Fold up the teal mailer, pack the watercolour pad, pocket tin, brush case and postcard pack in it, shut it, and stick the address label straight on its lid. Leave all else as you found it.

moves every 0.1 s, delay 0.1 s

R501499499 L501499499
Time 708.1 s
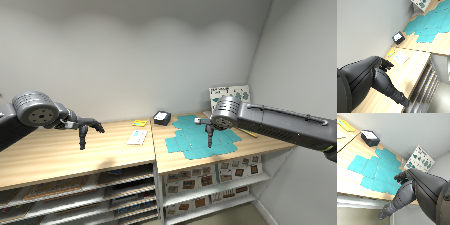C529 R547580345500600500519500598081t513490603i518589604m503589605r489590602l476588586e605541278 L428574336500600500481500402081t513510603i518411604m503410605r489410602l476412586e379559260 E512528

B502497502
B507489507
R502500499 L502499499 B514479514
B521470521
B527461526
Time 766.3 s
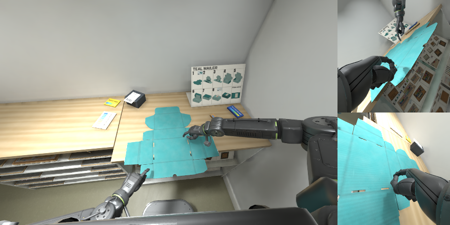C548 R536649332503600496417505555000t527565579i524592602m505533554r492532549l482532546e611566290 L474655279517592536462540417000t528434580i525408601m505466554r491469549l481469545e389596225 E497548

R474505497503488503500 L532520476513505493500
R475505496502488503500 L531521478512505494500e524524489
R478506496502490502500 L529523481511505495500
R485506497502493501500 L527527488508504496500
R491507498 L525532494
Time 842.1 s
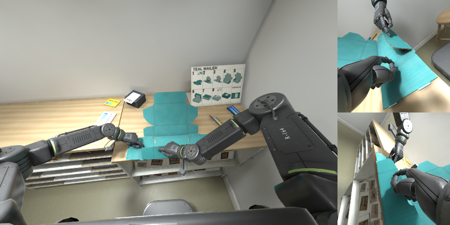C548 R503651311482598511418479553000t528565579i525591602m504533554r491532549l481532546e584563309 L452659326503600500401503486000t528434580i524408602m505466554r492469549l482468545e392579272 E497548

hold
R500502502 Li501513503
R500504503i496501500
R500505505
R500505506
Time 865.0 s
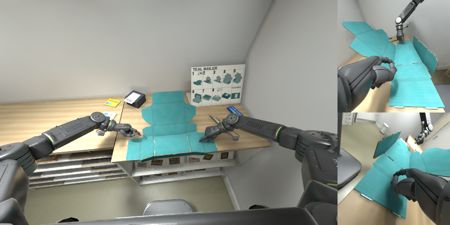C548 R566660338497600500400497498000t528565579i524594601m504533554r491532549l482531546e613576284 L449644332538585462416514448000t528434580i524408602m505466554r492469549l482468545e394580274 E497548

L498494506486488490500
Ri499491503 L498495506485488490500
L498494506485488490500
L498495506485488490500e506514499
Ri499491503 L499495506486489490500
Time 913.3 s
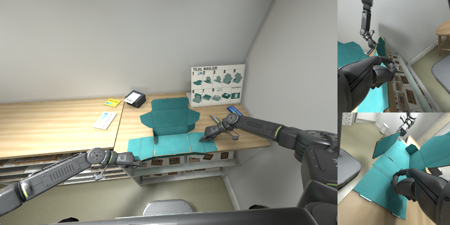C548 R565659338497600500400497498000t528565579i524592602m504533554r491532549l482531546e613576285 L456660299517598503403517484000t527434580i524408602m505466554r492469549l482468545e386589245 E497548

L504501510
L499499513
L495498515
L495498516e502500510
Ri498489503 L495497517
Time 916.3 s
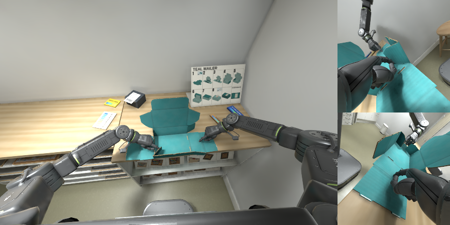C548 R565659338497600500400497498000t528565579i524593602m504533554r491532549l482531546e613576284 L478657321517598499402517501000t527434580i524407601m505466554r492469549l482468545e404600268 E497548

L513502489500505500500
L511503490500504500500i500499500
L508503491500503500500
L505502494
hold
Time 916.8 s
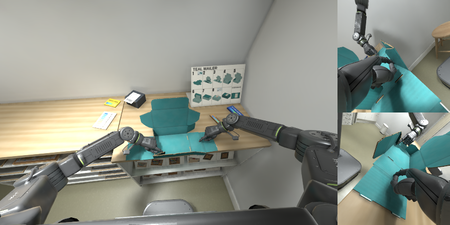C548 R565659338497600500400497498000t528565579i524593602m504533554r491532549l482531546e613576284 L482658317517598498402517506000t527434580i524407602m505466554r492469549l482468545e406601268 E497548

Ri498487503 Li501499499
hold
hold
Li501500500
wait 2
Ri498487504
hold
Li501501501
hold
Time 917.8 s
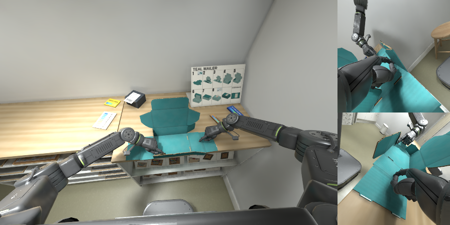C548 R565659338497600500400497498000t528565579i524593602m504533554r491532549l482531546e613576284 L483658317517598498402517507000t527434580i524408602m505466554r492469549l482468545e406601268 E497548

hold
Ri498486504
Li501500500
Li501499500
Li501500500
hold
Li500502500
Li500501500
Li500499499
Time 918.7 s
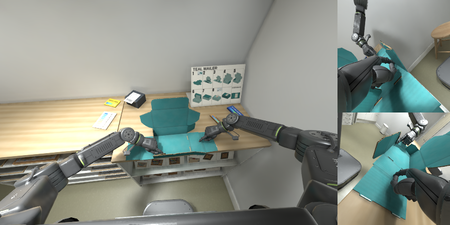C548 R565659338497600500400497498000t528565579i524592602m504533554r491532549l482531546e613576284 L483658317517598498402517507000t527434580i525409602m505466554r492469549l482468545e406601268 E497548

hold
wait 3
L495498505500498500500
L488497511500495500500
L475496516500491500500i500499500
L464497516500487500500e482489491
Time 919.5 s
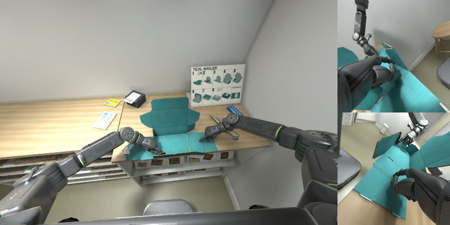C548 R565659338497600500400497498000t528565579i524593602m504533554r491532549l482531546e613576284 L481657319518598499402518504000t527434580i524407602m505466554r492469549l482468545e404601268 E497548

L455499511500485501500
Ri499486503 L451500503500485502500i500501500l500501501
L453500499500484503500
Ri499486503 L458499498499483505500
L467498501498482506500
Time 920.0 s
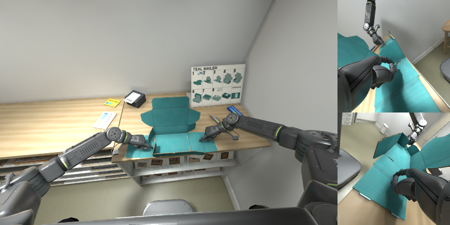C548 R565659338497600500400497498000t528565579i524592602m504533554r491532549l482531546e613576284 L463657322515599502403516483000t527434580i524408602m505466554r492469550l482469546e395595260 E497548

Ri499485504 L476497504497481506500
L482496507497480506500
L486495508497480506500
Ri500486504 L487495508497480507500
L487495508496480507500
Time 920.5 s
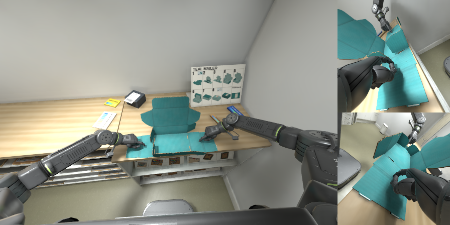C548 R565659338497600500400497498000t528565579i524592602m504533554r491532549l482531546e613576284 L453656324506600501410506457000t527434580i524408602m505466554r492469550l482469546e390590257 E497548

L486496508497479506500
L486496508497479506500
L485496508497479506500
L485496509496480507500
L485498514496480506500
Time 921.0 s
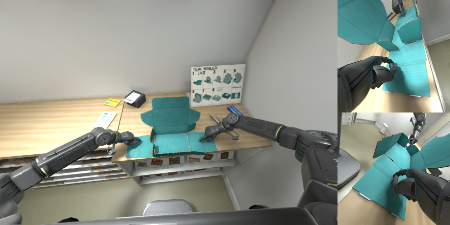C548 R565659338497600500400497498000t528565579i524592602m504533554r491532549l482531546e613576284 L447654327498600496426496433000t527434580i524408602m505466554r492469550l482469546e389589256 E497548

L484500518495481506500
L486501519495483505500
L489501516496487504500
L494500510498491503500
hold
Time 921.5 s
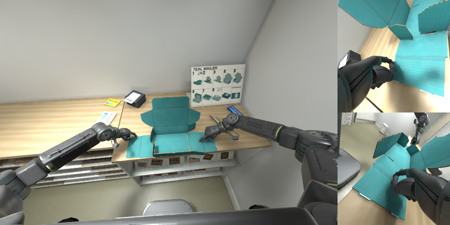C548 R565659338497600500400497498000t528565579i524592602m504533554r491532549l482531546e613576284 L441654333493599489444487418000t527434580i524408602m505466554r492469550l482469546e391590259 E497548

hold
L500500500500500500500
hold
hold
hold
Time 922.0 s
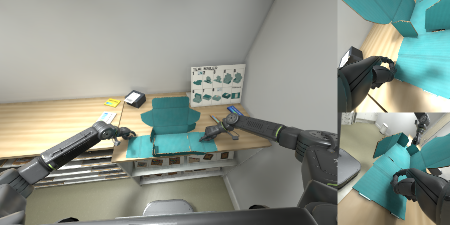C548 R565659338497600500400497498000t528565579i524592602m504533554r491532549l482531546e613576284 L440654334492599488446486417000t527434580i524408602m505466554r492469550l482469546e391591259 E497548

L502501502
L502502505
Ri499486504 L503504507
L502506508
L502508506
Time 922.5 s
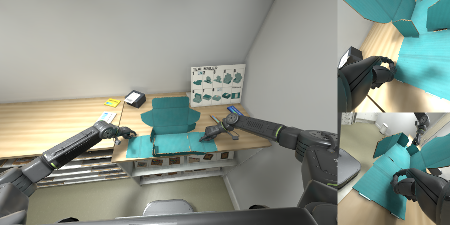C548 R565659338497600500400497498000t528565579i524592602m504533554r491532549l482531546e613576284 L441656336492599488446486417000t527434580i524408602m505466554r492469550l482469546e393592261 E497548

L502508502
L502506496
L502503491
L502502488
L502502486i500501501
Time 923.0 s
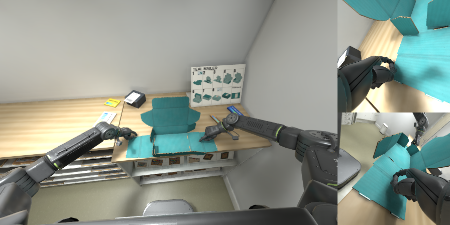C548 R565659338497600500400497498000t528565579i524592602m504533554r491532549l482531546e613576284 L441658335493599489446486417000t527434580i524406601m505466554r492469550l482469546e393592260 E497548

Ri499486503 L503502486
L503502486
L503502486i502504502
L504501486i502505502e495496495
L504501486
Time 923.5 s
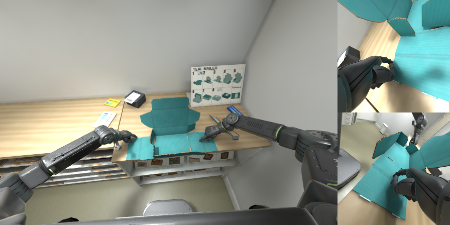C548 R565659338497600500400497498000t528565579i525591602m504533554r491532549l482531546e613576284 L442658330493599489446487417000t527434580i523404601m505466554r492469550l482469546e391592257 E497548

L504501486i503505502
L503501487i503506502
L503501489
Li502506502
Li502506502
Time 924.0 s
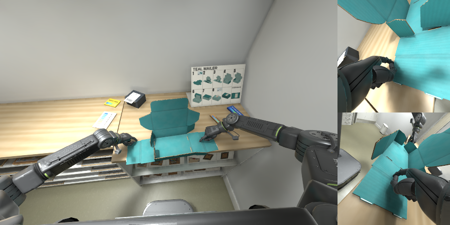C548 R565659338497600500400497498000t528565579i525591602m504533554r491532549l482531546e613576285 L443658326493599489446487417000t527434580i524406602m505466554r492469550l482469546e390591255 E497548

L501502497i502507502
Ri497488504
hold
hold
Ri497489503 Li501506502
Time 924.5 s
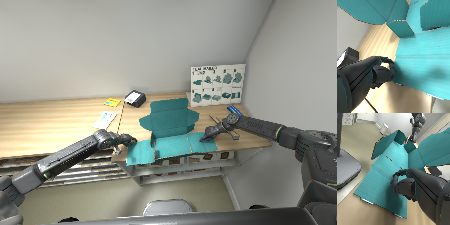C548 R565659338497600500400497498000t528565579i525591603m504533554r491532549l482531546e613576285 L443658325493599489446487417000t527434580i525408602m505466554r492469550l482469546e389591255 E497548

R501506499 L500501499
R500502499 L500498499
R496497499i497490503 L501495500
R491492498 L501492501500502500500
R482490495i497491502 L504491501501504498500
R470491490i498493501 L507495499503508496500i499497499
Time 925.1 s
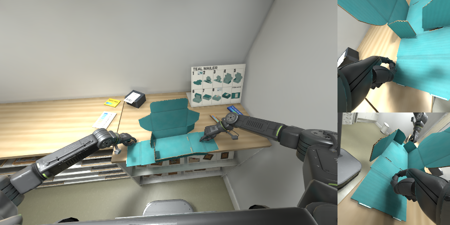C549 R562657337500600500400500498000t528565579i522581605m504533554r491532549l482531546e613574284 L444655325494599489444487418000t527434580i526413604m505466554r492469550l482469546e389590254 E497548

R460493487i501505498 L510499498505511495500i499495498
R455496485i502511497e492498511 L512501497506512494500
R453498485i502510498 L513502498506513494500
R453499486i502507498 L513502498506513493500
R452500485 L514503499506513493500i500499500
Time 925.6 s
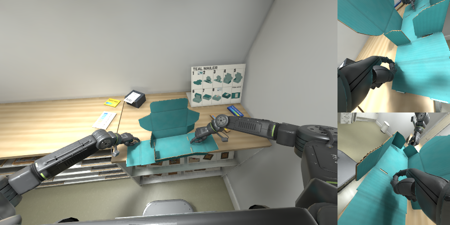C548 R544655331501600500400501498000t528565579i524591603m504533554r491532549l482531546e610573288 L449656325500600498430499429000t527434580i525408602m505466554r492469550l482469546e388589254 E497548

R452500485e482501517 L514503498506513493500
R455502486 L514503498506513493500
R462506490 L513503497506512493500
R472509493 L513503498506512493500
R484511495 L513503498506513493500
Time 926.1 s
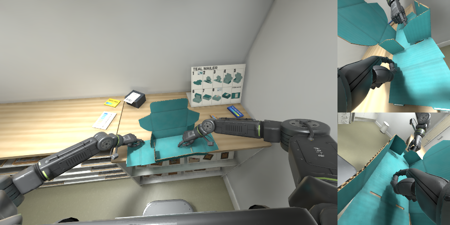C548 R529657328501600500400501498000t528565579i524592602m504533554r491532549l482531546e603575294 L454657325509599504420510441000t527434580i525408602m505466554r492469550l482469546e389590254 E497548

R494510497 L512502499506512494500
R499509498 L510501498505510495500
L508500499504507496500
hold
R499507499
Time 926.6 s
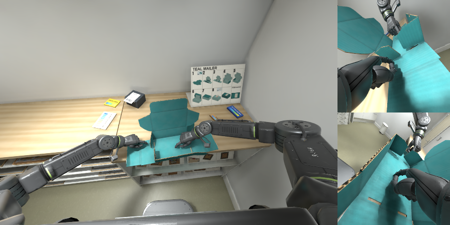C548 R527659328498600500400498498000t528565579i524593601m504533554r491532549l482531546e602577294 L458658325517598509414519453000t527434580i525408602m505466554r492469550l482469546e390592256 E497548

R499507499
Ri500498501
hold
L500500499
Ri499496501
Ri499496502 L499500499
Ri499495502 L499500498
hold
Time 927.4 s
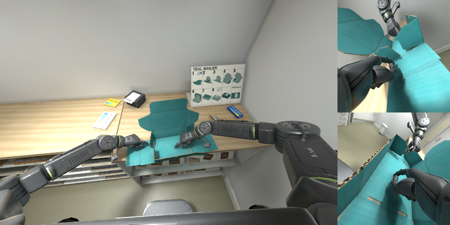C548 R527659328497600500400497498000t528565579i524594601m504533554r491532549l482531546e602577294 L458658325517598509414519453000t527434580i525408602m505466554r492469550l482469546e391592255 E497548

Ri499495502
hold
Ri499494502
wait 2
Ri499494502 L503500498
Ri499493503 L507499497
L513498495500499500500
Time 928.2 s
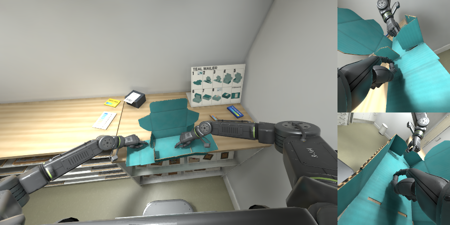C548 R527659328497600500400497498000t528565579i524593601m504533554r491532549l482531546e602577294 L459658324517598509414519453000t527434580i525408602m505466554r492469550l482469546e391592255 E497548

L517497494500498500500
L520497493500495500500
L522497493500493500500
L523496495499491501500
L524496498499490501500
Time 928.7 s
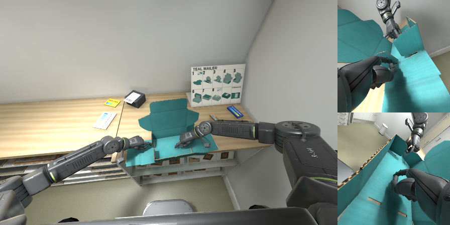C548 R527659328497600500400497498000t528565579i524593602m504533554r491532549l482531546e602577294 L468657322516598510418518446000t527434580i524408602m505466554r492469550l482469546e392595255 E497548

L523496501499489502500
Ri499493502 L523497503499488502500
L518497504499489502500
L514498504499491501500
Ri499492502 L508498503500494501500
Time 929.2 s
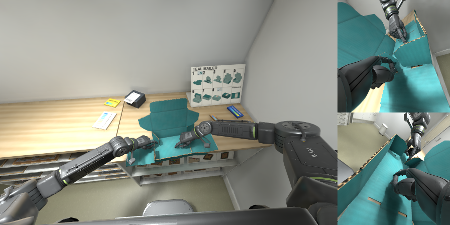C548 R527659328497600500400497498000t528565579i524593601m504533554r491532549l482531546e602577294 L475656323512599510426515435000t527434580i524408602m505466554r492469550l482469546e398602255 E497548

Ri499492503 Li499499500
Ri499491503
L501500500
hold
Li500499499
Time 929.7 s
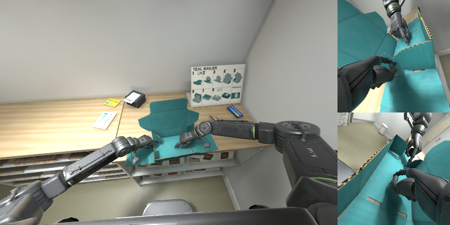C548 R527659328497600500400497498000t528565579i524593601m504533554r491532549l482531546e602577294 L476656324511599510427515433000t527434580i524408602m505466554r492469550l482469546e400604254 E497548

hold
Ri499491503 L499500499500501500500
L494500497500504499500
Ri498490503 L487501495501507499500i501500500
L478503494501512498500
L471505495501515498500
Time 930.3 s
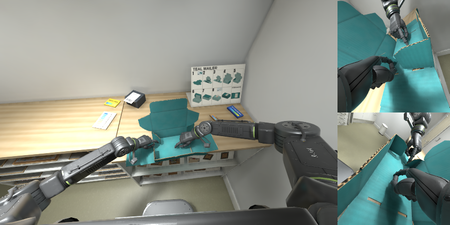C548 R527659328497600500400497498000t528565579i524593601m504533554r491532549l482531546e602577294 L473656322513599510423517439000t527434580i524407602m505466554r492469550l482469546e396600255 E497548

L466505499501515498500
L464503501501512498500e481470506
L464501495502502498500
Ri499490504 L466499485502492497500
L473499475503485496500
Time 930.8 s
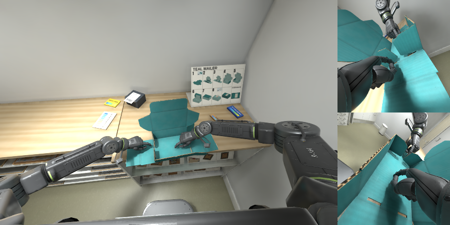C548 R527659328497600500400497498000t528565579i524593602m504533554r491532549l482531546e602577294 L461657321516598510416519449000t527434580i525408602m505466554r492469550l482469546e388589253 E497548

L481498470504482495500
Ri498491503 L487498468506482494500
L491498467506482493500
L491498467507482493500
L491499467507482493500
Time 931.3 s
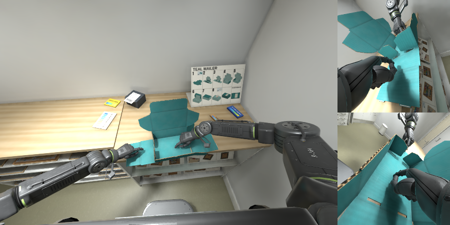C548 R527659328497600500400497498000t528565579i524592602m504533554r491532549l482531546e602577294 L454657309521595522434531431000t527434580i525408602m505466554r492469550l482469546e385590233 E497548

L491501468508482494500
L493504470510483494500
Ri499492502 L496507471512484494500
L499509472513485494500
L501510472514486494500
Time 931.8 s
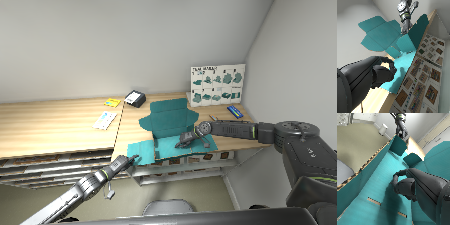C548 R527659328497600500400497498000t528565579i524592602m504533554r491532549l482531546e602578294 L452657299524589538453545424000t527434580i525408602m505466554r492469550l482469546e397598205 E497548

Ri499490502 L503511472515486494500
L504511473515486494500
L504511473515486494500
Ri499489503 L504510473514486494500
Ri499491503 L504511475515487494500
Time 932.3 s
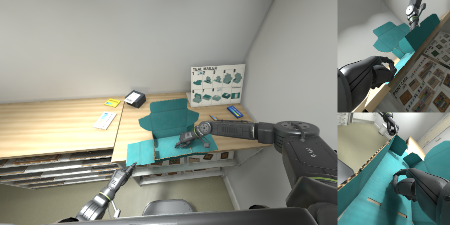C548 R527659328497600500400497498000t528565579i524592601m504533554r491532549l482531546e602577295 L454661287521576562473565429000t527434580i525408602m505466554r492469550l482469546e417602187 E497548

L504512482515487495500
L505514491516488495500
L505517501516489496500
Ri499490504 L504518508517490497500
Ri499488504 L505519511517490497500
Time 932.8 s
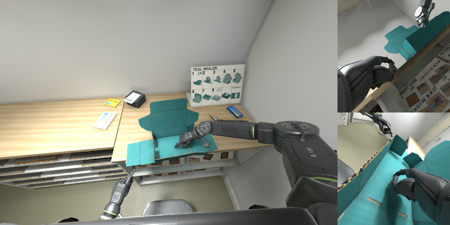C548 R527659328497600500400497498000t528565579i524593601m504533554r491532549l482531546e602577295 L455666284515561578488580441000t527434580i525408602m505466554r492469550l482469546e432609185 E497548

L505518512517490497500
L505515511515492498500
L505512510511494498500
L503507506507496499500
hold
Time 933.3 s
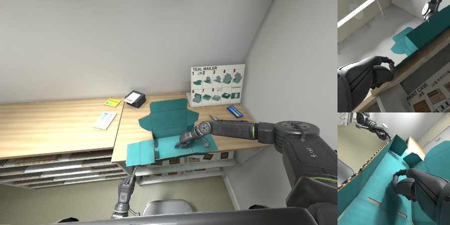C548 R527659328497600500400497498000t528565579i524593602m504533554r491532549l482531546e602577295 L456671289507542590497591458000t527434580i525408602m505466554r492469550l482469546e442617195 E497548

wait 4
Ri499488504
L500500501
hold
hold
Ri499489503 L500500501
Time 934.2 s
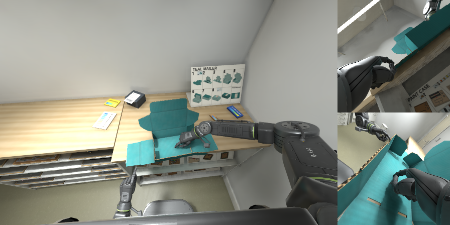C548 R527659328497600500400497498000t528565579i524592602m504533554r491532549l482531546e602577295 L456672289506541591497591460000t527434580i525408602m505466554r492469550l482469546e443618196 E497548

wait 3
Lt500502503i499500501m500500501
Lt499515514i497501501m500501512r500501503l500500501
Lt495537525i495502502m499489537r500502523l501504512
Lt491558524i494503502m499461549r498475549l499492536
Ri499488503 Lt488563512m499451539r497449549l495463544
Lt489544501m499458517r498444531l493444529
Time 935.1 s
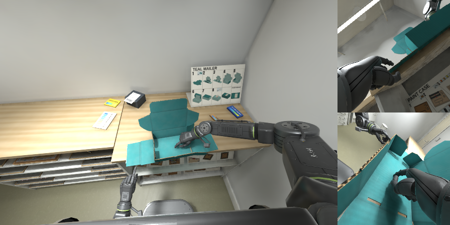C548 R527659328497600500400497498000t528565579i524592602m504533554r491532549l482531546e602577295 L457672289506541591497591460035t522476607i519409604m504448598r491464586l482471570e443618196 E497548

Lt493524495m500478502r500462507l496450506
Li500501500m500487499r500484498l498473494
Lt499504499r500491498l500490495
Lm500495500r500495499l500495498
hold
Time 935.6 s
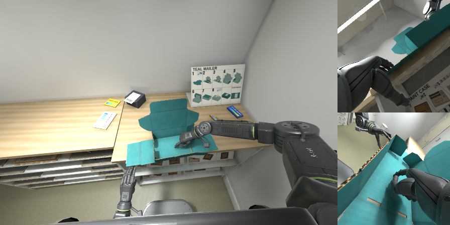C548 R527659328497600500400497498000t528565579i524592602m504533554r491532549l482531546e602577295 L457672289506541591497591460081t513510603i518411604m503411605r489411602l476413586e443618196 E497548

hold
hold
L500501501t500499500i500502501m500501500r500501500l500501501
L499502502t500494501i500511501m500507500r500506500l500505503
L499502505501499500500t500489501i500515501m500512500r500512500l501509505e496503506
L499502508502498500500t500486501m500512500r500511500
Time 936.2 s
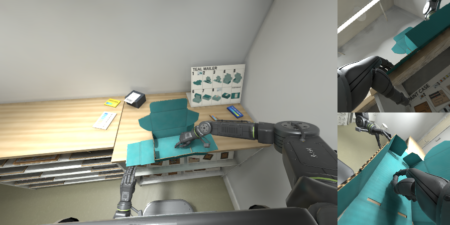C548 R527659328497600500400497498000t528565579i524592602m504533554r491532549l482531546e602577295 L456672290506540591497592460074t513505604i518421605m504417605r490416602l476416588e443618197 E497548

L498501513t500494500i500504500m500510500r500510500l501508504
L497500517t500495500i500502500m500505500r500504500l500503501
L496498520501500500500t500497500i500503500m500501500r500503500l500504501
L495497520t500490500i500506500m500501500
L495492517501502500500t500499500i499500500
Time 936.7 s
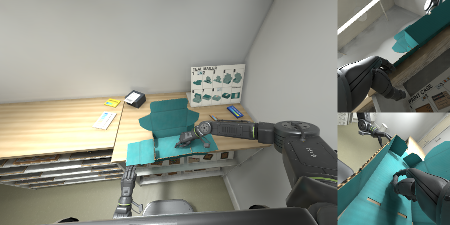C548 R527659328497600500400497498000t528565579i523592602m504533554r491532549l482531546e602577295 L455672297504538592498592462052t513492605i518429605m504426605r490425602l478427592e442621201 E497548

R502507498i501489503 L495485513500504500500i500498500
L496478510498507500500i500497500
Ri502489503 L497474508496511500500
R503508498 L499471508494515501500
Ri503489503 L501470507492517501500
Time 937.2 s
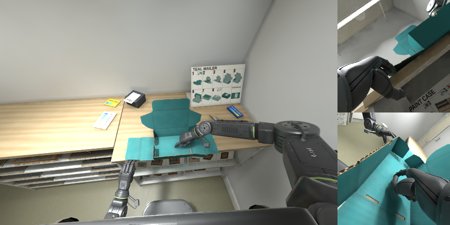C548 R527659328497600500400497499000t528565579i523592602m504533554r491532549l482531546e602577295 L454662301516542589492591459055t513495605i518427605m504428605r490426602l478428592e434618199 E497548

L503472507491518502500
R502507498 L504476506491519503500m499497500
L505478507491519504500
Ri503488503 L505480507491519504500m500496501
L505480508491519504500
